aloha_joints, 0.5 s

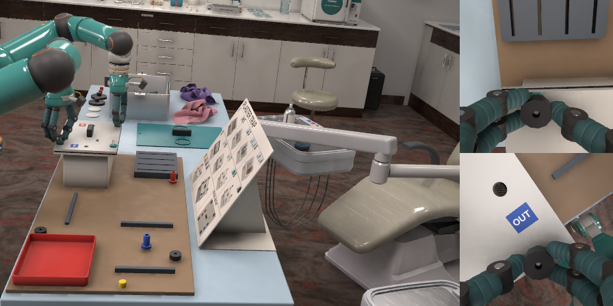R joints 139 38 -80 111 -62 82 44, 332 52 152, -1 0 -100, -54 -84 0, 16, tips 0 -17 144, 12 17 146, -12 15 146. L joints 129 77 -87 107 -69 91 -38, 475 220 152, 0 1 -100, -9 -100 -1, 17, tips 0 19 145, 12 -14 146, -12 -15 147. Torso joints 406. Base. Camera 571 -1431 720, 14 92 -37, 99 -11 10
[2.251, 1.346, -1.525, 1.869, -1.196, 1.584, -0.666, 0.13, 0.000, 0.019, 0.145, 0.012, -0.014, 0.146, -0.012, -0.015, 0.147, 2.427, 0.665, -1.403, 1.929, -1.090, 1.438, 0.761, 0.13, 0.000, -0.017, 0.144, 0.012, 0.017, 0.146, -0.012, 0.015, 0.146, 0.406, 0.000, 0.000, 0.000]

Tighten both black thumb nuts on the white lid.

[2.212, 1.354, -1.458, 1.881, -1.199, 1.614, -1.669, 0.01, 0.000, -0.009, 0.130, 0.012, 0.007, 0.136, -0.012, 0.010, 0.135, 2.606, 0.687, -1.601, 1.936, -0.969, 1.285, 1.800, 0.01, 0.000, 0.010, 0.130, 0.012, -0.005, 0.136, -0.012, -0.007, 0.136, 0.404, 0.000, 0.000, 0.000]
